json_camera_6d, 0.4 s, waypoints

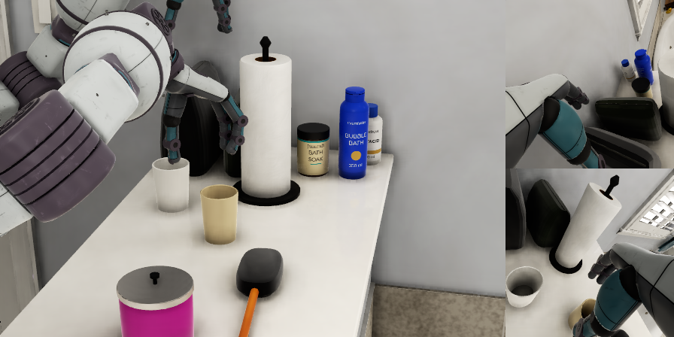R -92 -38 1501, 1 93 38, 85 -21 49, 86, tips 21 5 154, 30 112 155, 6 111 155. L -120 -294 1772, 1 93 37, -85 21 -49, 119, tips 21 13 152, 30 -130 154, 6 -130 154. Camera 687, -1 -93 -37
{"right": {"position": [-0.092, -0.038, 1.501], "rotation": [-0.531, -0.315, 0.787, 0.847, -0.209, 0.488], "gripper": 0.086, "thumb": [0.021, 0.005, 0.154], "index": [0.030, 0.112, 0.155], "middle": [0.006, 0.111, 0.155]}, "left": {"position": [-0.120, -0.294, 1.772], "rotation": [0.530, 0.312, -0.789, -0.848, 0.206, -0.488], "gripper": 0.119, "thumb": [0.021, 0.013, 0.152], "index": [0.030, -0.130, 0.154], "middle": [0.006, -0.130, 0.154]}}

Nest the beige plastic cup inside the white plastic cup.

{"right": {"position": [-0.062, 0.002, 1.475], "rotation": [-0.530, -0.312, 0.788, 0.848, -0.205, 0.489], "gripper": 0.092, "thumb": [0.021, 0.002, 0.154], "index": [0.030, 0.114, 0.155], "middle": [0.006, 0.114, 0.155]}, "left": {"position": [-0.119, -0.294, 1.772], "rotation": [0.530, 0.312, -0.789, -0.848, 0.205, -0.488], "gripper": 0.119, "thumb": [0.021, 0.013, 0.152], "index": [0.030, -0.130, 0.154], "middle": [0.006, -0.130, 0.154]}}
